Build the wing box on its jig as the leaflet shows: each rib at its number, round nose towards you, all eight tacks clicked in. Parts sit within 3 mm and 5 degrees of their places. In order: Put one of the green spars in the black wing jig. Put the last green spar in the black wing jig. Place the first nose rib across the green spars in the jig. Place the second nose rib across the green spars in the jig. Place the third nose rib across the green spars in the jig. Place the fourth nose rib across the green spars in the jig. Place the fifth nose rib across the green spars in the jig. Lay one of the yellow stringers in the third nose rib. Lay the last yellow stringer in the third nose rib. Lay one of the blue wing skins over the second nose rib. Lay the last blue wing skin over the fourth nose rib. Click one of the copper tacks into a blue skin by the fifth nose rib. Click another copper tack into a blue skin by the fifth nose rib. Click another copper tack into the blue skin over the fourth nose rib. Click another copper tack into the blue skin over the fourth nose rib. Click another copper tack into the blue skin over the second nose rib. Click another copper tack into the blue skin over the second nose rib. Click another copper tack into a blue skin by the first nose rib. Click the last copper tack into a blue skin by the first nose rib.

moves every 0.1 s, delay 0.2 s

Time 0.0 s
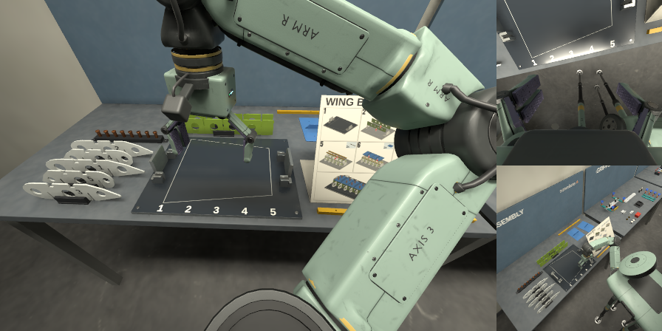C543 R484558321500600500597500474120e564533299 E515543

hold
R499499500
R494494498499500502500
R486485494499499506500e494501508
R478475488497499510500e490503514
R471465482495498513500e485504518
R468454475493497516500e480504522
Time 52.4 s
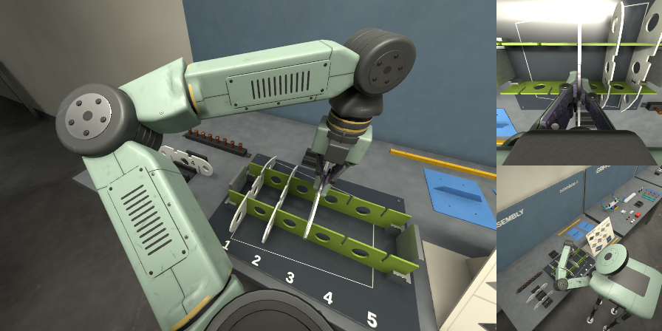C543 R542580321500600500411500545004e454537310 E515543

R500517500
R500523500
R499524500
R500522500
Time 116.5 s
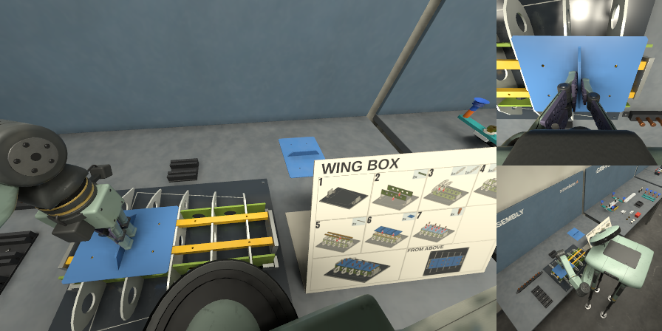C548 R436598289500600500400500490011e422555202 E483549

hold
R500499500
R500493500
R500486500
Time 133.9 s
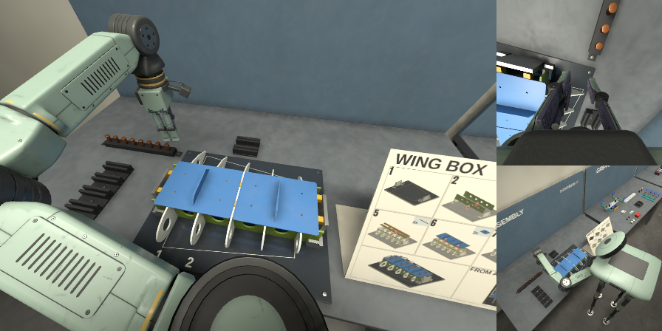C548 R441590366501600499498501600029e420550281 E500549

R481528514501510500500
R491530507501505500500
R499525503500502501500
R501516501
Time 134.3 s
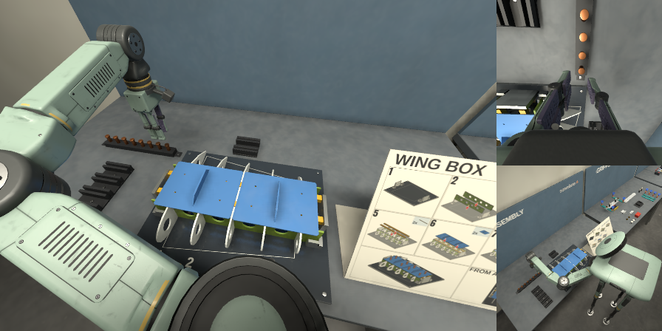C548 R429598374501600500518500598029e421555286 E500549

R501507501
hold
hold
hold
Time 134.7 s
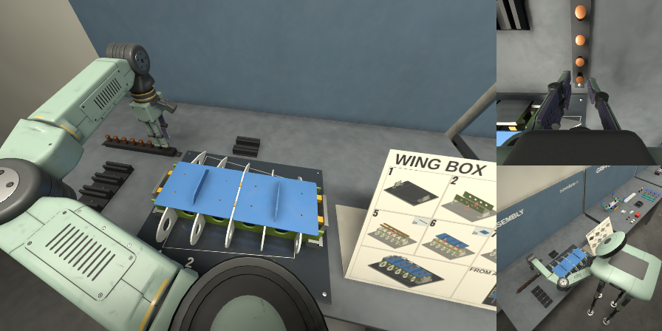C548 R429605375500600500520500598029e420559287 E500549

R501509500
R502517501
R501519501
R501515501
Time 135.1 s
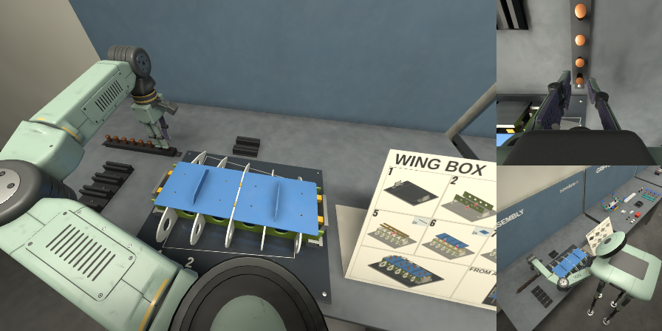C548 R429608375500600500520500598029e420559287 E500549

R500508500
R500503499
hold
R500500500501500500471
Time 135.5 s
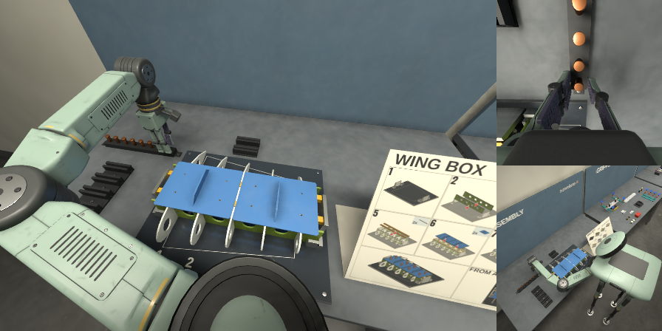C548 R429613376500600500520500598029e419562287 E500549

hold
hold
hold
hold
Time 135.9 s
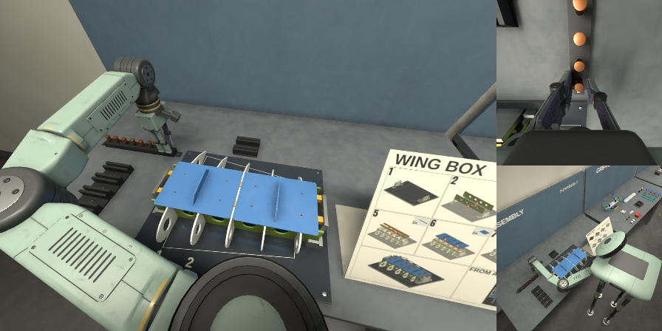C548 R429613375500600500520500598022e419563286 E500549

hold
hold
hold
R500495500
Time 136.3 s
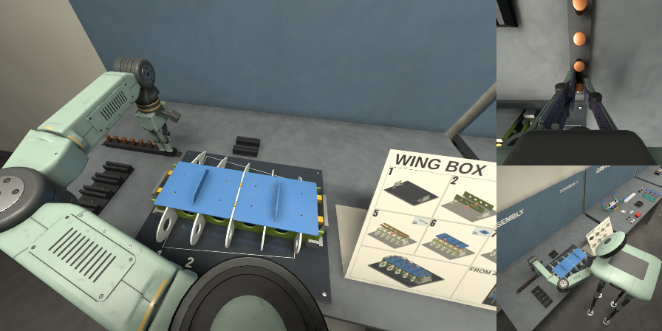C548 R429613375500600500520500598013e419563286 E500549

R500486500
R500475500
R500465500
R501460499
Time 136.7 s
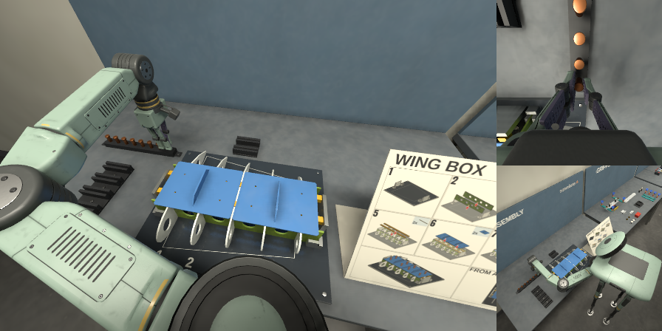C548 R429609375500600501520499598013e419561286 E500549

R502458499
R510463493
R524474483
R536485474499500500500
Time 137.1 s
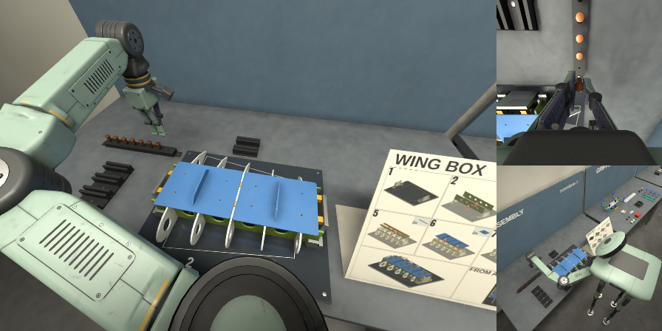C548 R430593375500600501520499598013e422554287 E500549

R543493470
R546497469
R547499468
R547500467
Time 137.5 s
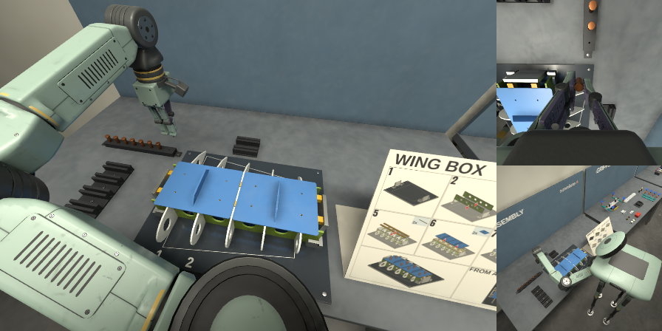C548 R445587364499600501520499598013e421549281 E500549

R547500467
R547499467
R548499467
R548499466
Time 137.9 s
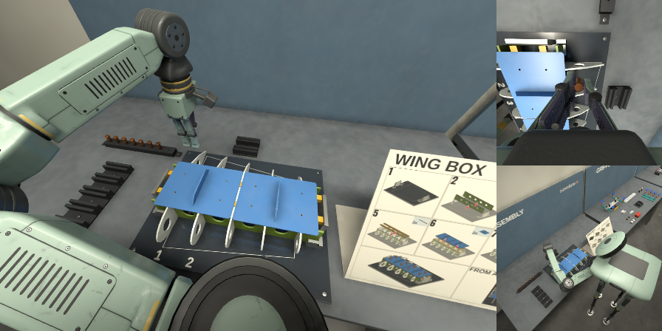C548 R464586351499600501520500598013e420546275 E500549

R548500466
R548499467
R548499467
R548499467e508497517
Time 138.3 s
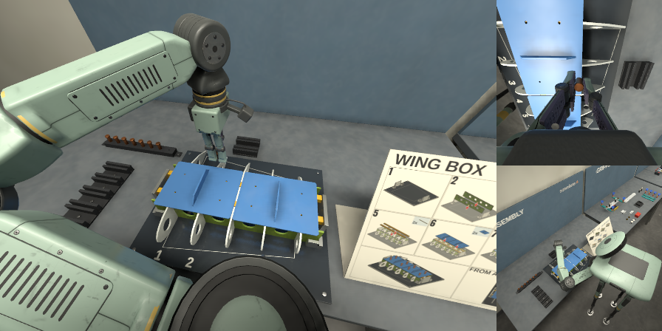C548 R484586337499600501520500598013e421542274 E500549

R548499467e510497522
R548500467e512499529
R548499467e516498534
R548499467e521503542
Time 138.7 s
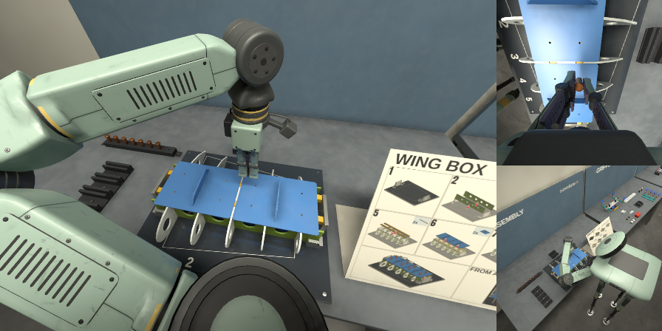C548 R504585323499600501520499598013e425539280 E500549

R546500468e526504545
R543501471e529502543
R537504475e529504540
R526507483e523507531
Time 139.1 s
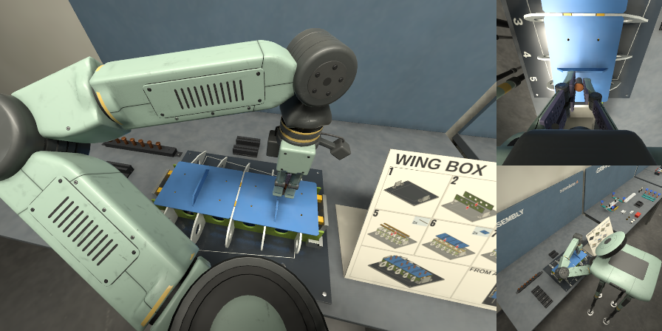C548 R523585310499600501520500598013e433538295 E500549

R514510490e513507518
R505509496
R501505499
hold
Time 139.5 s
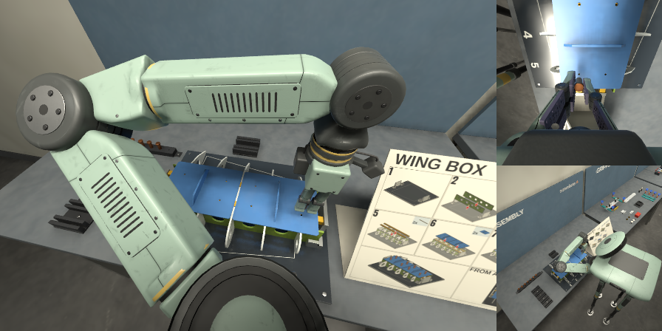C548 R532588304500600500520500598013e442540308 E500549

hold
hold
R500506501
R501513501
R501515501
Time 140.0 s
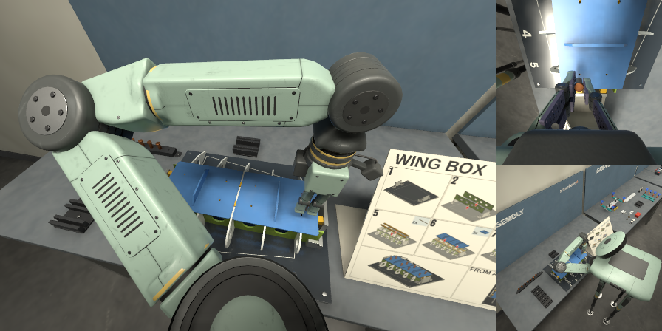C548 R532589304500600500520500598013e442540308 E500549

R500512500
R500510500
R500510500
R500511500
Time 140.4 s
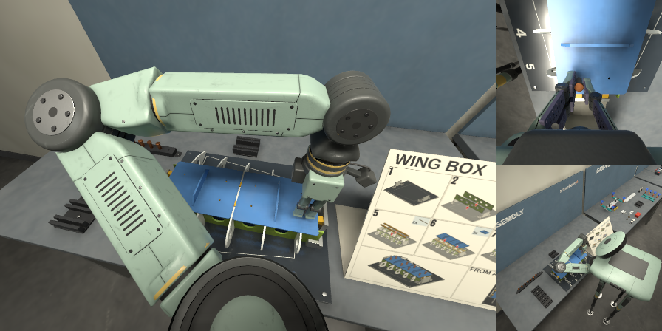C548 R532595304500600500520500598013e442542309 E500549

R500511500
R500509500
hold
hold
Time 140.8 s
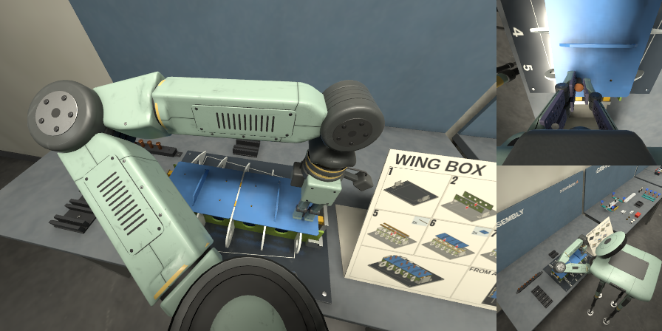C548 R532597304500600500520500598013e442543310 E500549

R499503500
R499500500500500500515
hold
hold
hold
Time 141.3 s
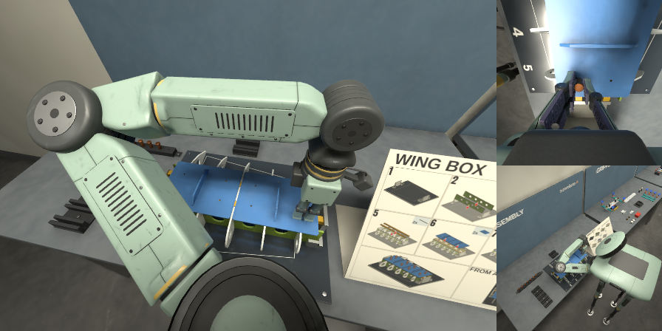C548 R532597304500600500519500598016e442543309 E500549

hold
hold
R500498500
R501490500
R498481502
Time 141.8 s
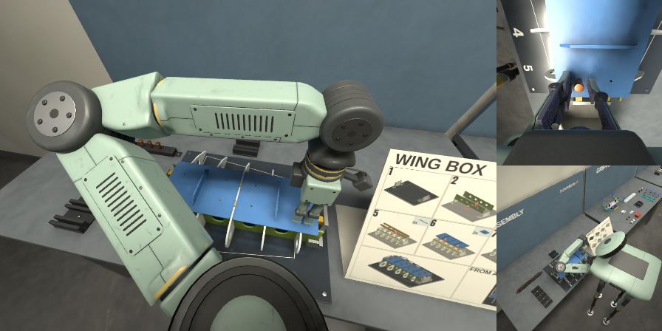C548 R532597304500600500519500598028e442543309 E500549

R486479510
R472482519
R460491526
R454499530e469519469
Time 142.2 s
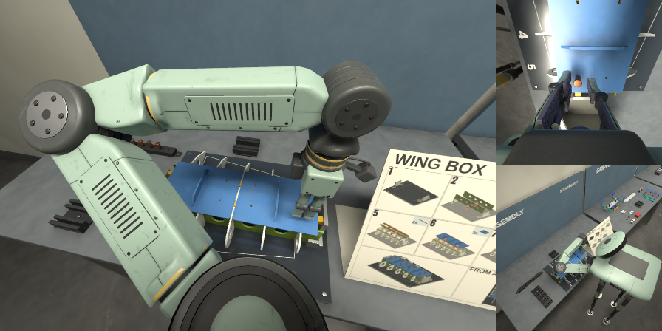C548 R530590305500600501520499598028e440542307 E500549

R452503531e471509461
R451503532e474499455
R450503532e480500460
R451503532e485497464
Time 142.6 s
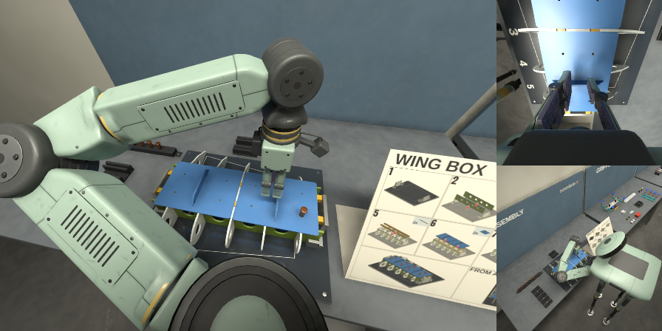C548 R512588317501600500519500598028e427550295 E500549

R450503533e488501472
R451503533e492497476
R450504533e495495479
R450504533e496500486
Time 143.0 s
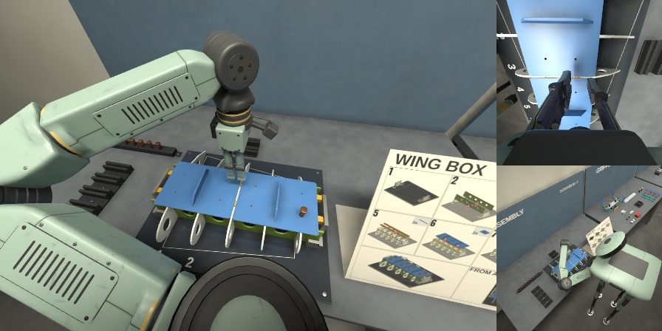C548 R492590330501600500519500598028e420550280 E500549

R450503533e497506495
R451503533
R451503533e501498501
R451504532e503491501
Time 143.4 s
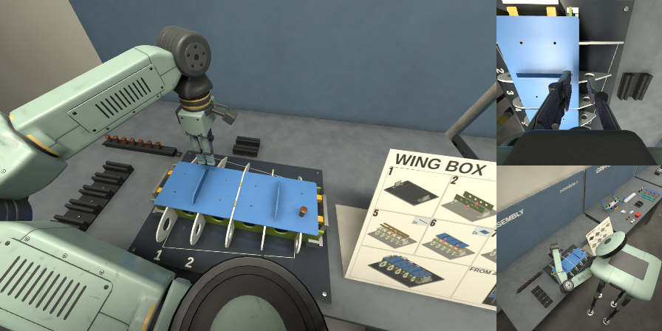C548 R471591344501600499520500598028e418551274 E500549

R451503532e504493506
R451503533
R450504534
R451505533
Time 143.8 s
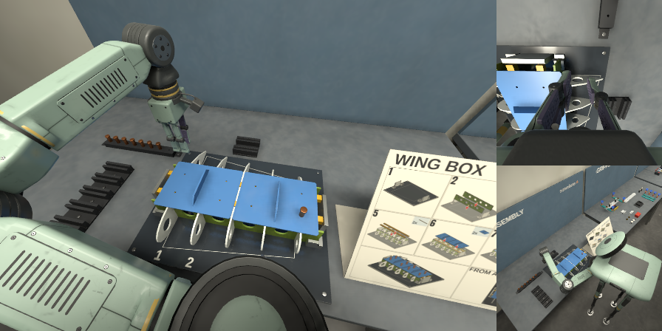C548 R451592357501600499519500598028e418550275 E500549

R452507532
R457512529
R468521522
R480527514
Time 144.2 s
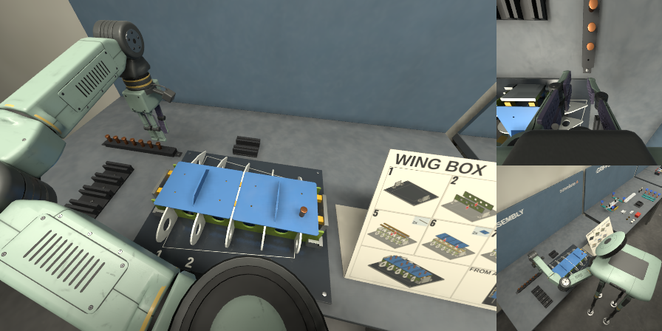C548 R430594370501600499519500598028e420553283 E500549

R490525508
R497517503
R500509501
hold
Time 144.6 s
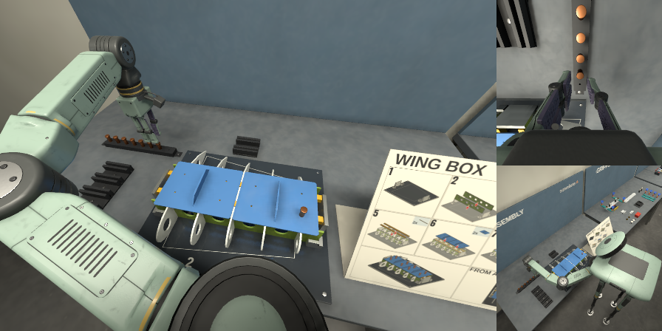C548 R421603377501600499519500598028e421558288 E500549

hold
hold
R500505500
R500510500
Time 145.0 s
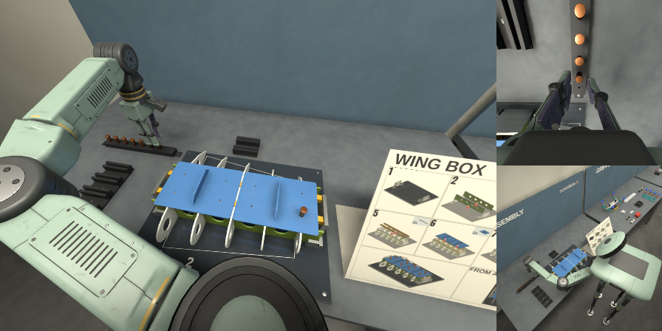C548 R421605377500600500519500598028e421559288 E500549

R500515500
R500515501
R500513500
R500509500
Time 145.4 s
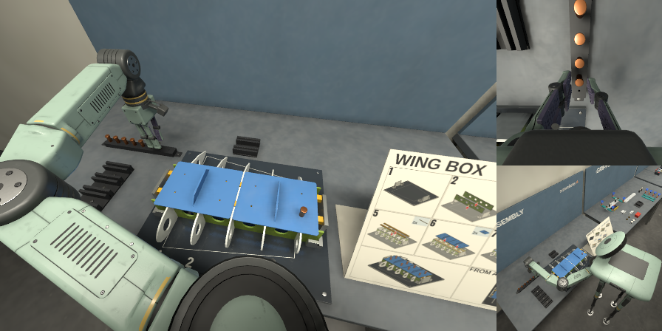C548 R421610377500600500519500598028e420561288 E500549

hold
hold
hold
R500500500500501500472
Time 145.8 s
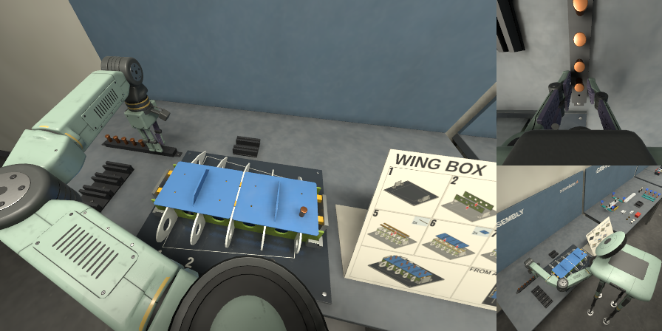C548 R421613377500600500519500598028e420563287 E500549

hold
R500500500500500500500
hold
hold
hold
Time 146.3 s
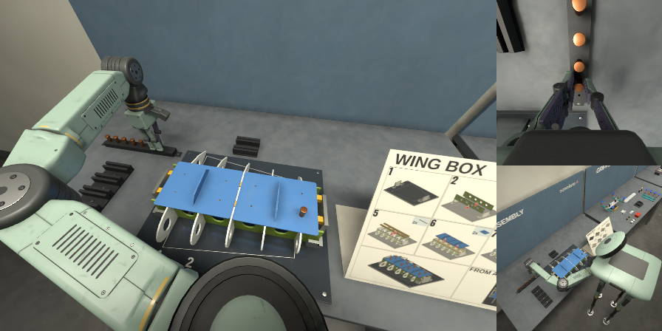C548 R421613377500600500520500598014e420563287 E500549

hold
hold
R500495500
R500486500
